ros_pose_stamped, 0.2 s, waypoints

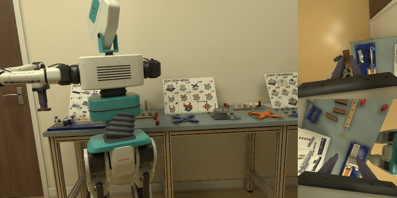R 385 -13 170, 0 -5 -100, -99 12 -1, 76. L 312 404 169, 0 1 -100, 95 -31 0, 24. Base. Camera -1137 151 434, 94 -28 -18, -30 -95 -5
right_pose: {position: {x: 0.3846, y: -0.0128, z: 0.1699}, orientation: {x: 0.664, y: -0.747, z: 0.020, w: 0.019}}
right_gripper: {position: 0.0755}
left_pose: {position: {x: 0.3124, y: 0.4042, z: 0.1688}, orientation: {x: -0.808, y: -0.589, z: -0.003, w: 0.002}}
left_gripper: {position: 0.0239}
base: {forward: 0.0000, left: 0.0000, turn_left: 0.000}

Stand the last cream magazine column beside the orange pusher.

right_pose: {position: {x: 0.4329, y: -0.0965, z: 0.1659}, orientation: {x: 0.790, y: -0.609, z: 0.067, w: 0.023}}
left_pose: {position: {x: 0.3110, y: 0.4047, z: 0.1681}, orientation: {x: -0.808, y: -0.589, z: -0.003, w: 0.002}}
left_gripper: {position: 0.0000}
